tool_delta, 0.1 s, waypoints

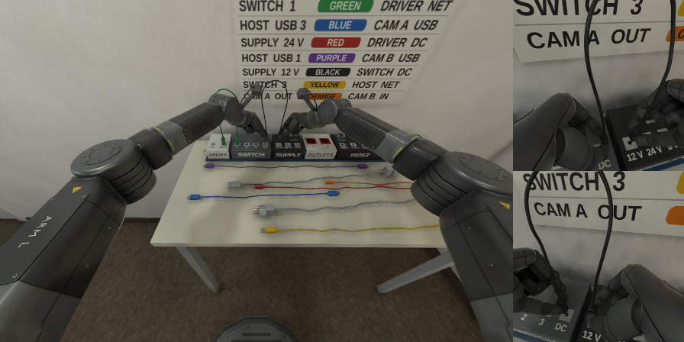R 96 368 578, -62 79 2, 6 2 100, 0, tips 15 36 124, 16 59 126, 7 44 66, -10 42 58, -21 41 53. L 31 368 580, 61 79 -3, 5 -8 -100, 1, tips 15 -35 124, 16 -57 126, 7 -45 65, -10 -42 58, -21 -41 53. Base. Head 0 35. Camera 468, 0 70 71, 100 0 0

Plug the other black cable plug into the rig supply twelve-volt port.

R499500502498499499499t501507498i501493498m500501500r500500500l500500500 L499500502503499502499t500494498i501506498m500500500r500500499l500500500 B500500500 E500498
